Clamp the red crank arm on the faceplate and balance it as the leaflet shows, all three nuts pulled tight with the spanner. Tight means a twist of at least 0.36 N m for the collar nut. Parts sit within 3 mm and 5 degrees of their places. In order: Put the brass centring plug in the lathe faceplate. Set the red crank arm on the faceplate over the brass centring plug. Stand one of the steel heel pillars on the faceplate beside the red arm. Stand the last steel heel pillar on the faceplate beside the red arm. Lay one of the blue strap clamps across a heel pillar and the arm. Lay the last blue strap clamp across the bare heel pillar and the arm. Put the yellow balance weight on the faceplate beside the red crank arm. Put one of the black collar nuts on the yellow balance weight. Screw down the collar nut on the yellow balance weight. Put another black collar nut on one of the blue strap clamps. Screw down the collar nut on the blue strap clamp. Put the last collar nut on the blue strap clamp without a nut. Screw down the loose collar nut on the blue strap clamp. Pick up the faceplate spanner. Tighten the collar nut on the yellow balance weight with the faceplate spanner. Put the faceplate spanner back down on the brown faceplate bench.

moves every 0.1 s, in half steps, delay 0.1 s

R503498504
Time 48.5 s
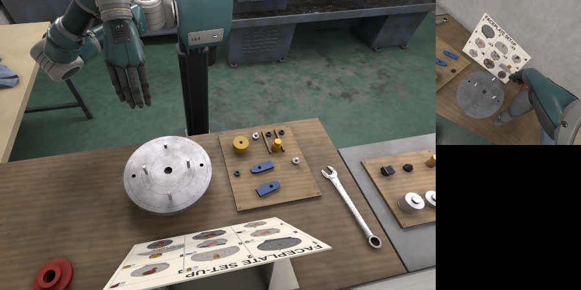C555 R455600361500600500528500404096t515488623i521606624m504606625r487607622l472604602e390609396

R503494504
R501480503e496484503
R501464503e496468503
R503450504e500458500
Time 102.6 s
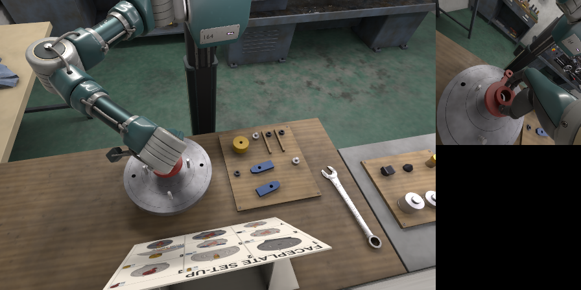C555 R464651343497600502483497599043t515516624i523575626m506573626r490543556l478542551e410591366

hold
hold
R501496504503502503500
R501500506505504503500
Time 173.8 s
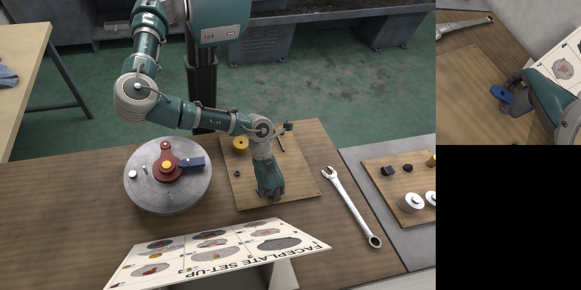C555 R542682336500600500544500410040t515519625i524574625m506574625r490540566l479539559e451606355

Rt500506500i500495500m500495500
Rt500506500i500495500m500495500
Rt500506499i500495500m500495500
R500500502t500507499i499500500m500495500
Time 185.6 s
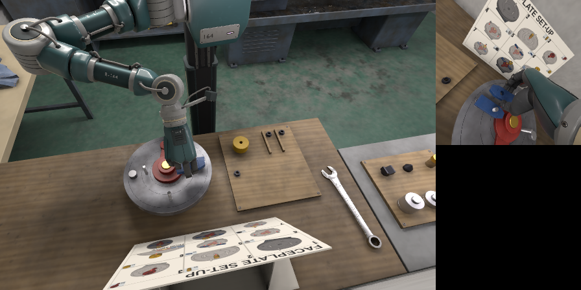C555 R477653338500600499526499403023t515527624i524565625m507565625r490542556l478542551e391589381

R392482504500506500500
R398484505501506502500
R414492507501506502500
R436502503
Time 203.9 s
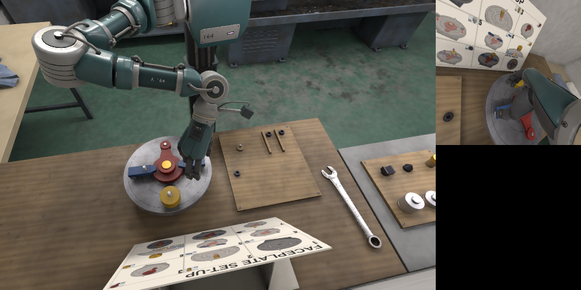C555 R491653341501600500463500407066t515506625i524588626m506588625r490540566l479539560e419583362

R569524563500462500500
R569522563500462500500
R569522563500460500500e555512484
R569522563500460500500e561508485
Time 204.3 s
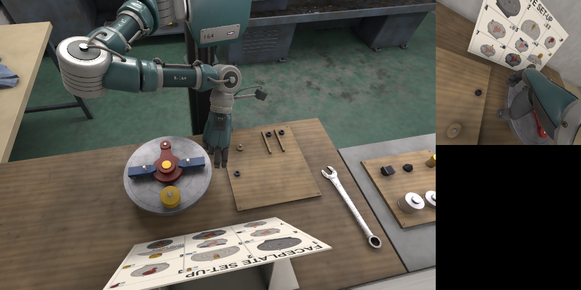C555 R508659356501600500495500400066t515506625i524588626m506588625r490540566l479539560e434586357

R569524563500462500500e562514488
R569526563500462500500e566520491
R569524563500462500500e565518493
R569522563500462500500e567514495
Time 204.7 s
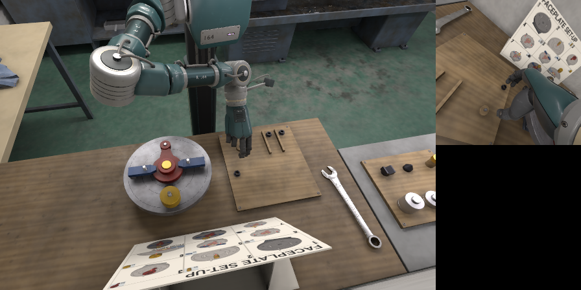C555 R521664367500600500520500402066t515506625i524588626m506588625r490540566l479539560e445589355

R569526563500460500500e568518499
R569524563500460500500
R567524563500462500500
R569524563500462500500e568516510
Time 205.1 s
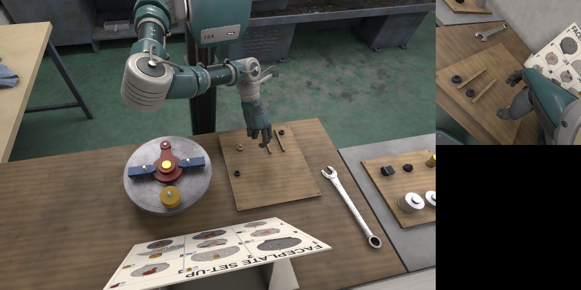C555 R536669381499600500548500412066t515506625i524588626m506588625r490540566l479539560e460593354

R563520558500466498500e561512512
R549514544500474498500
R529510527500484500500
R511504513
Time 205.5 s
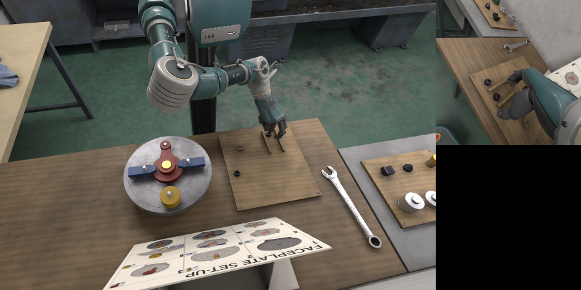C555 R548673392499600500567500426066t515506625i524588626m506588625r490540566l479539560e475596357

R503500505500498498500
hold
hold
Rm500499500
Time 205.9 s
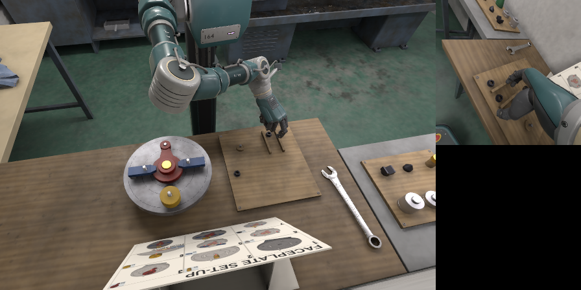C555 R549673392500600500568500427066t515506625i524588626m506588625r490540566l479539560e475596357

Rt500496500i498505500m500487496
Rt500490500i495512500m499466480
Rt500485499i494515499m500461462
Rt500486498i494512497m501473460
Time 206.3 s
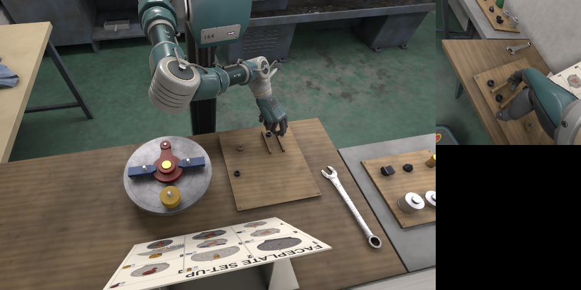C555 R549673392500600500568500427065t515499625i520597626m505561612r490540566l479539560e475596357

Ri496506498
Rt500497499
Rm500499494
Rm500500495
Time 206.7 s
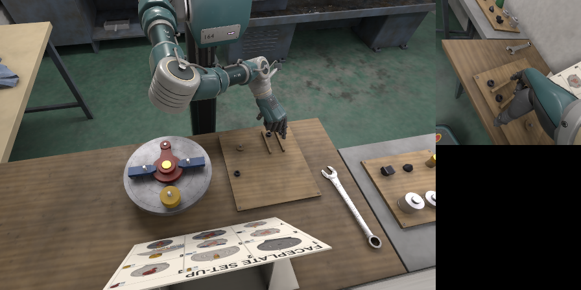C555 R549673392500600500568500427071t515488623i515606624m506543578r490540566l479539560e475596357

R500502500t500510502i500495502
R500504500t500516502i500489502
R501506502t500515501i500489501
R501506502t500510500i500488500
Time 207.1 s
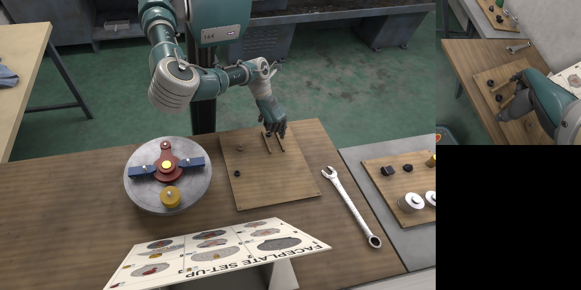C555 R549674392500600500568500427052t515502625i515595626m506544574r490540566l479539560e474597357

R501508502t500509500i500489500
R500508502t500512500i500488500
R500506502t500512500i500488500
R501506502t500510500i500489500
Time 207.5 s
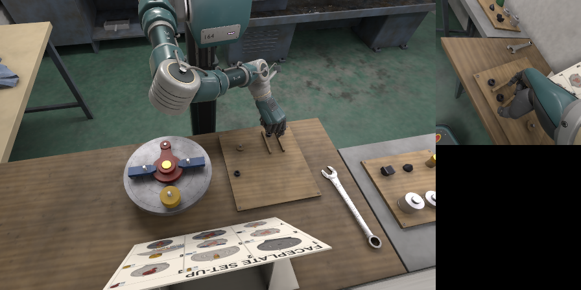C555 R548676392500600500568500427032t515515625i515581625m506544574r490540566l479539560e474598357

R501510502t500508500i500488500
R501516502t500501500i500499500
R501522502t500504499i500494499m500500499r500500499l500500499e491534502
R501526502t500501500i500497500m499500500r499500500l500501500e489544504
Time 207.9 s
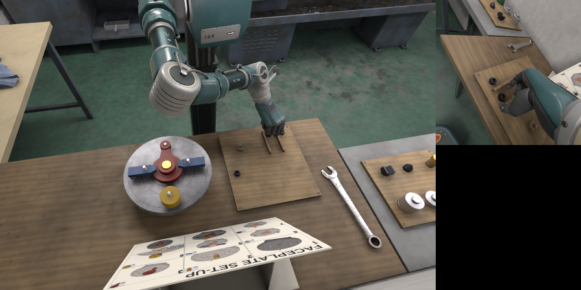C555 R549679392500600500568500427022t515521625i516573625m506544574r490540566l479539559e474602357

R500522500i500499500m499500500e493532504
R500512502t500505499i500496499m500500499
Rt500511498i500491498m501500497r500500497l500500497
Rt501513497i501489498
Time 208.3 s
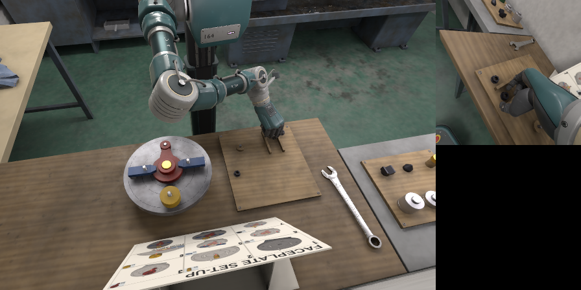C555 R548682392500600500568500427017t515523624i516568625m506544573r490540566l479540559e473606358

R502502500m500500497l501500497
Rt500507499i501494499m500500497r500500497l501501498
Rm500500497l501501498
Rt500506499i500495499m500500497r500500497l500500498
